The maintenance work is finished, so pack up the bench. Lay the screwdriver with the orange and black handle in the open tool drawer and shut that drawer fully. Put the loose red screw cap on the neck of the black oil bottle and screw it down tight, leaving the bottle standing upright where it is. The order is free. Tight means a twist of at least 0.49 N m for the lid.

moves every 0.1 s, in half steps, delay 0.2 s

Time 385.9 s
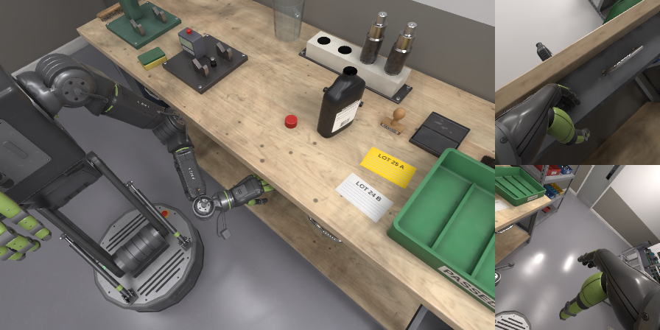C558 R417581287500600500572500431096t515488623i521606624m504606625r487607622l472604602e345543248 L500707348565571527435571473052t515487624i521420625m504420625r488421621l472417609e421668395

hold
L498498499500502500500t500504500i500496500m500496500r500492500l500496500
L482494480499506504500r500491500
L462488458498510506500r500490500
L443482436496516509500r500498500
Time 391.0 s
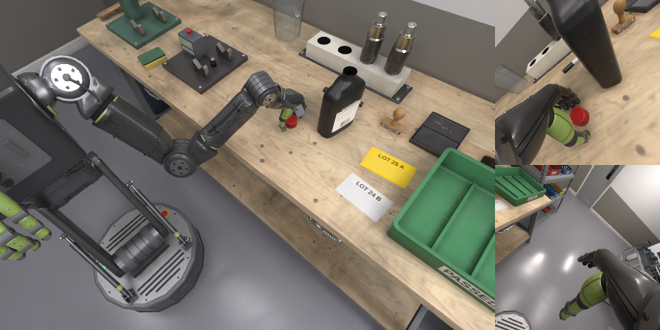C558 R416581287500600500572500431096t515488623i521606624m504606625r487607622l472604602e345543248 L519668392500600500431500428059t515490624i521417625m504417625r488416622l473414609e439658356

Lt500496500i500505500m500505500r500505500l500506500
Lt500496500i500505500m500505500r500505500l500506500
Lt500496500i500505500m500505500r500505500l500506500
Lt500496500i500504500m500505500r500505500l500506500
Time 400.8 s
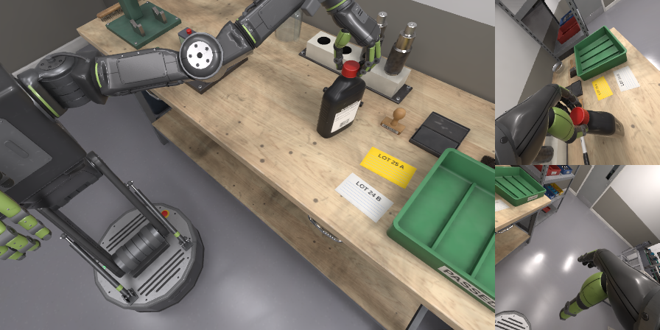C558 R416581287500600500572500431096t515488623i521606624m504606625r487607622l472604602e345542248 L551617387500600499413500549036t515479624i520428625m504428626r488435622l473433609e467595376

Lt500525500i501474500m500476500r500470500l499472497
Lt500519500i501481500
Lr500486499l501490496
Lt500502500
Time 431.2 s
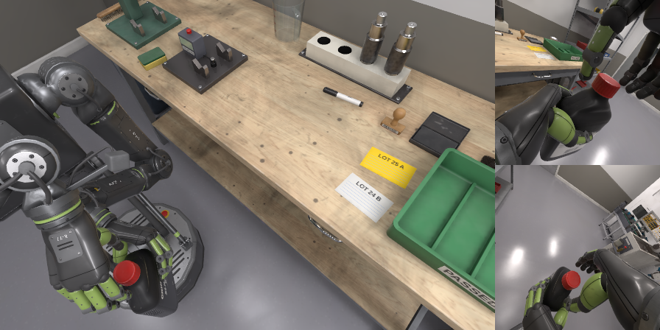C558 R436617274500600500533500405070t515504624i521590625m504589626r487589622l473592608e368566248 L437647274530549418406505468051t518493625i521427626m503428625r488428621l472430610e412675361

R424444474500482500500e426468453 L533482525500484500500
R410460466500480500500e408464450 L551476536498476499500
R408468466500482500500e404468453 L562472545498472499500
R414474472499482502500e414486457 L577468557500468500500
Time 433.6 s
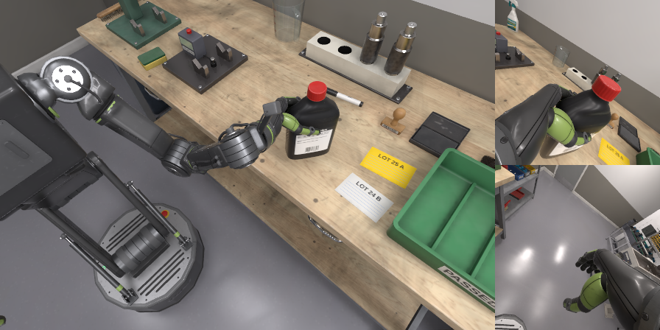C558 R403596262500600500554500416070t515504624i521590625m504589626r487590622l473592608e331552232 L528630363587546519519504402051t514494625i521428626m503428625r488428621l472429610e440658356

L548494567498472499500e548446509
L542502554499476497500
L534510545501478498500
L524512533501482498500
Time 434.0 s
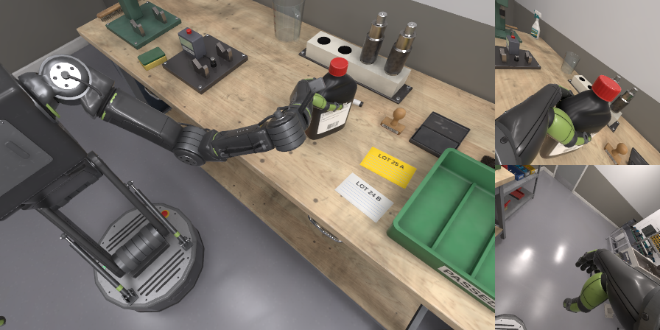C558 R403596262500600500554500416070t515504624i521590625m504589626r487590622l473592608e330552232 L541631380580546539542504409051t514494625i521428626m503428625r488428621l472429610e451647359

L516510525501488498500i499518495m501510497r500502500
L506504513500494500500
hold
hold
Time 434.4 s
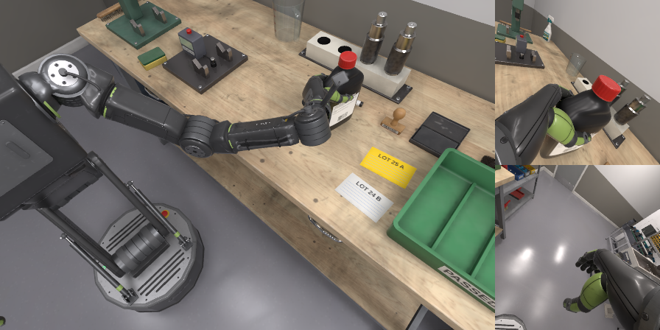C558 R403596262500600500554500416070t515504624i521590625m504589626r487590622l473592608e330552232 L548635389574545549554504416051t514494625i521428626m503428625r488428622l472429610e456639359

hold
hold
hold
hold
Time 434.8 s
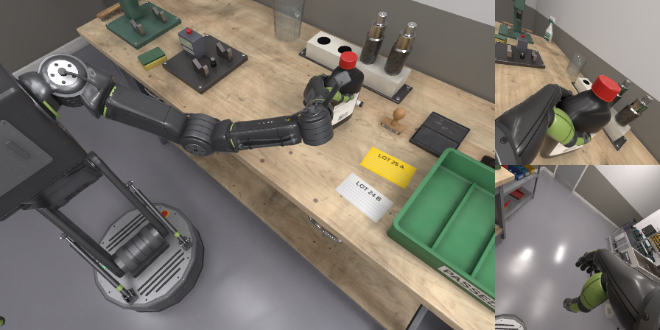C558 R403596262500600500554500416070t515504624i521590625m504589626r487590622l473592608e330552232 L548635389574546550554504416051t514494625i520428626m503427625r487427622l472429610e457639359

L494490498499500497500
hold
hold
L494492500
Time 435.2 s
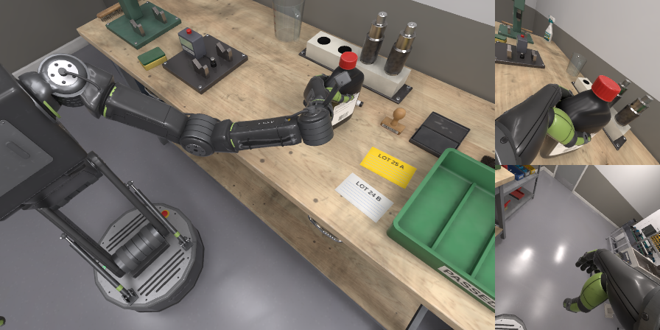C558 R403596262500600500554500416070t515504624i521590625m504589626r487590622l473592608e330552232 L548635389574546550554504416051t514494625i520428626m503427625r487427622l472429610e457639359

hold
L496494499
L499498497500500500500
L502500494
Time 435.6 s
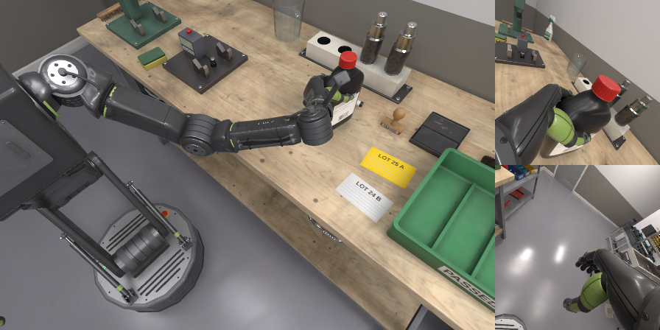C558 R403596262500600500554500416070t515504624i521590625m504589626r487590622l473592608e330552232 L548635389574545550554503416051t514494625i520428626m503427625r487427622l472429610e456639359

L500500494
L500500494t504464494r500503500l500503499
L500500494500502500500
L502500494
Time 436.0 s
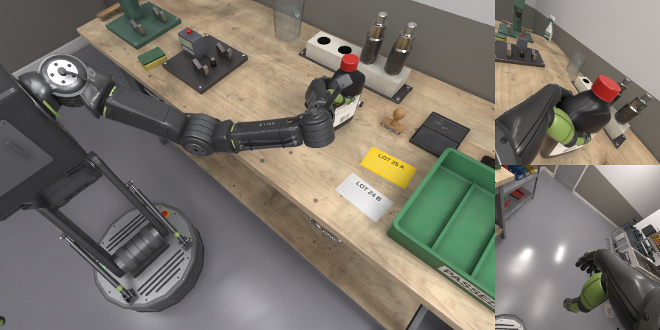C558 R403596262500600500554500416070t515504624i521590625m504589626r487590622l473592608e330552232 L549636389574546550554504416051t514494625i520428626m503427625r487427622l472429610e457638359

L499502497
L496502499
L494504500
L494504498
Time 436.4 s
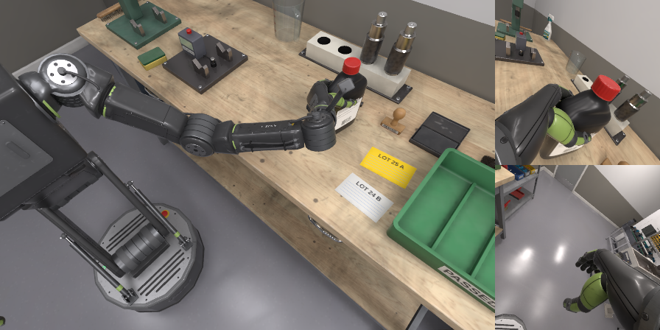C558 R403596262500600500554500416070t515504624i521590625m504589626r487590622l473592608e330552232 L551638388574546549554504416051t515494625i520428626m503428625r487428622l471429609e457637358

L494504498
L496504499
L496504500
L496508500
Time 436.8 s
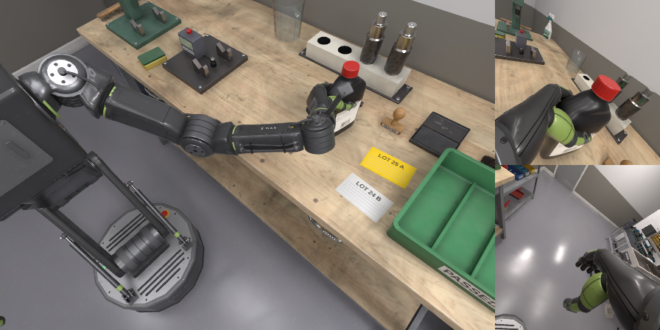C558 R403596262500600500554500416070t515504624i521590625m504589626r487590622l473592608e330552232 L551641388574546549554504416051t515494625i520428626m503428625r487428622l471429609e457638358

L496492500
Lt501464494m501510497r500504499
hold
hold
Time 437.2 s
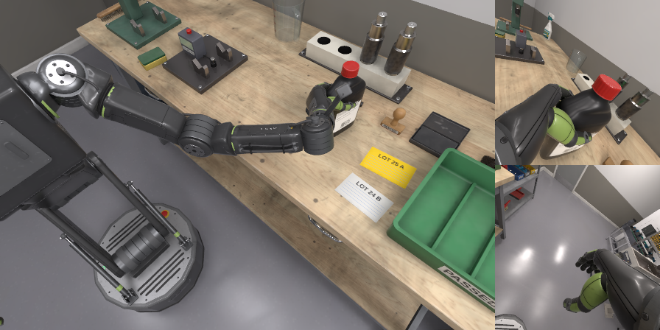C558 R403596262500600500554500416070t515504624i521590625m504589626r487590622l473592608e330552232 L550641388574546549553504416051t516494625i521428626m503428625r487428622l472430609e457638358

hold
hold
L496496500t500481499i500509498m500505499r500502500l500501500
Lt501500500i500501500m500501500r501500500l501500500
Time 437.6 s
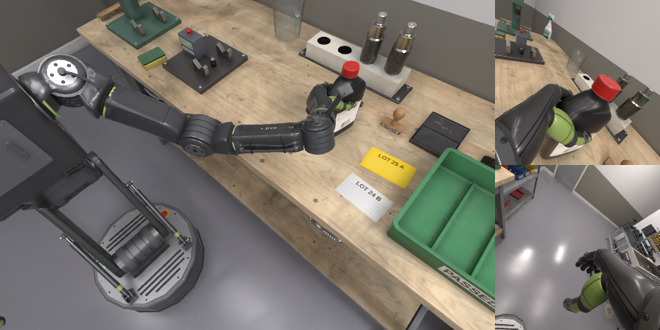C558 R403596262500600500554500416070t515504624i521590625m504589626r487590622l473592608e330552232 L551641388574546549554504416051t515494625i520428626m504428625r487428622l471430609e457638358

Lt500502500i500498500m500498500r500498500l500498500
L497496501500500500500t500503500i500496500m500496500r500495500l500496500
Lt500507499i500484499m500489500r500484500l499485500
L496498500t501515498i500474499m500474500r500474500l499476498
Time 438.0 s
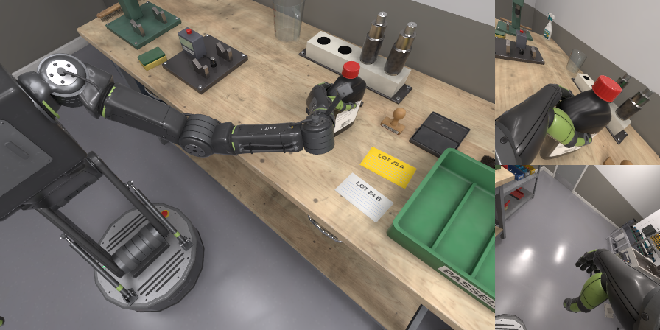C558 R403596262500600500554500416070t515504624i521590625m504589626r487590622l473592608e330552232 L551640388574545549554504416056t515497624i520426626m503427625r487427622l472429609e457638358

Lt501519496i500476500m501476500r500477500l500478496
Lt501511498r500486499l502487496
Lt500499501r500495499l501493497
Li500501500m500498500l500495497
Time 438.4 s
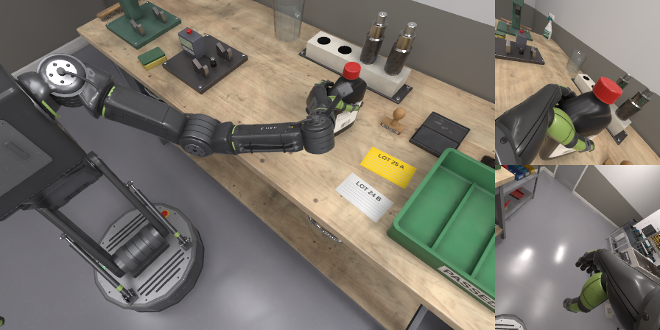C558 R403596262500600500554500416070t515504624i521590625m504589626r487590622l473592608e330552232 L551640388574545549554504416093t515511623i521402625m503405626r487404623l471405607e457638358

Lt499494502
Lt500495502
L487490495t500496501l500499500
L470478484
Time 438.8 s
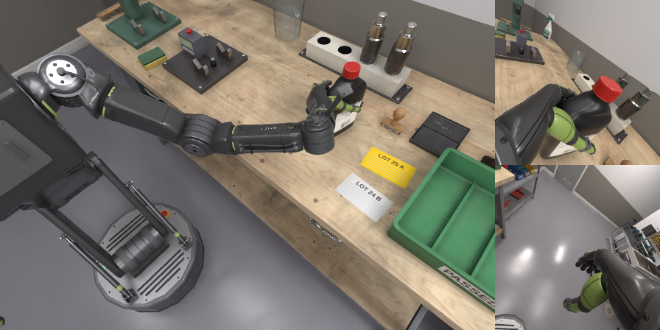C558 R403596262500600500554500416070t515504624i521590625m504589626r487590622l473592608e330552232 L551641387574546549554504416096t515511623i521399626m504399625r487399622l472400604e457638358

L451466471t500497501
L436456461t500498501
L427450456t499500500e473530471
L422450452t500501500e467526447
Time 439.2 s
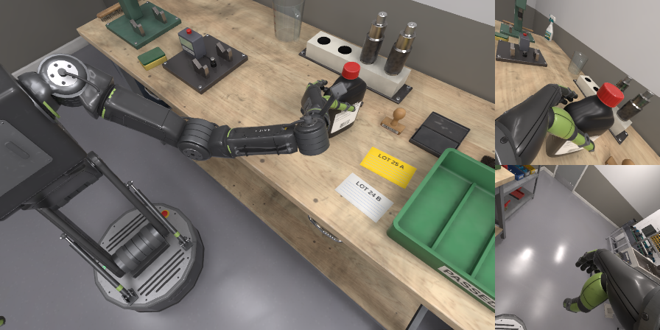C558 R403596262500600500554500416070t515504624i521590625m504589626r487590622l473592608e330552232 L545637384574546549553504416094t515507624i521399625m504399626r487399622l472399604e454642357

L426454453t500502500e461520432
L431460457502498501500e463512433
L441464465e471506453
L449468470
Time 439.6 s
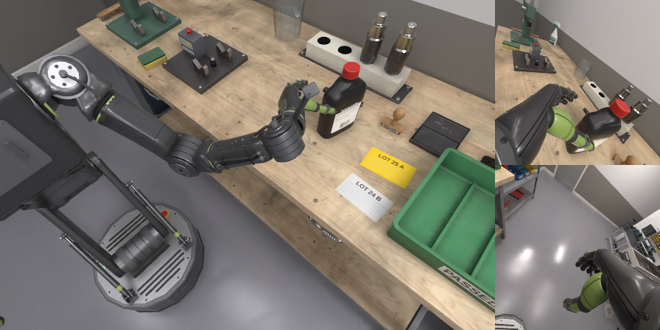C558 R403596262500600500554500416070t515504624i521590625m504589626r487590622l473592608e330552232 L530627374574546549553504415094t515507625i521399625m504399626r487399622l472399604e447648348

L463476480
hold
L494496498
hold
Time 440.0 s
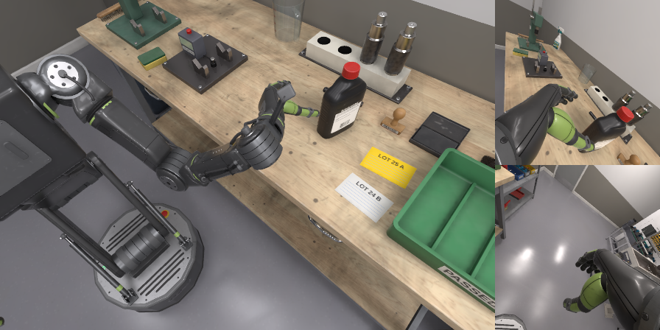C558 R403596262500600500554500416070t515504624i521590625m504589626r487590622l473592608e331552232 L519621368574546549554504416094t515508624i521399625m504399626r487399622l472399604e442649340

hold
hold
hold
hold
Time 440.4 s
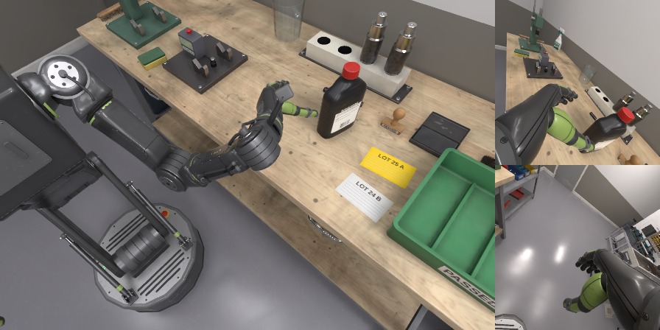C558 R403596262500600500554500416070t515504624i521590625m504589626r487590622l473592608e331552232 L519621367574546550554505416094t515508624i521399625m504399626r487399622l472399604e442649340

hold
hold
hold
hold
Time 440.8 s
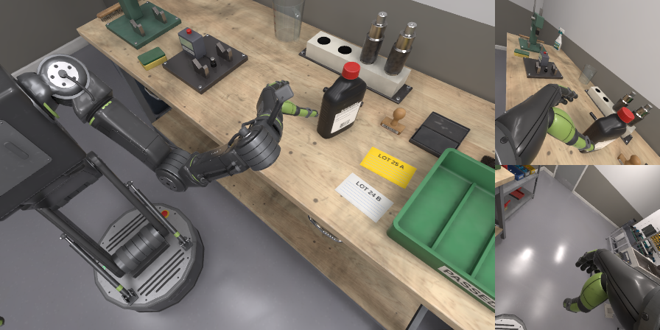C558 R403596262500600500554500416070t515504624i521590625m504589626r487590622l473592608e331552232 L519621367574546550554504416094t515508624i521399625m504399626r487399622l472399604e442649340

hold
hold
hold
hold
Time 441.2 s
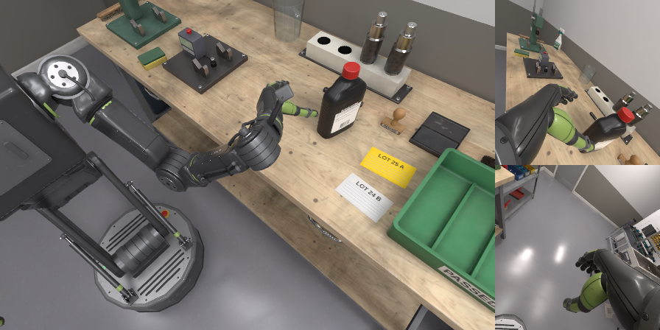C558 R403596262500600500554500416070t515504624i521590625m504589626r487590622l473592608e331552232 L519621367574546550554504416094t515508624i521399625m504399626r487399622l472399604e442649340

done
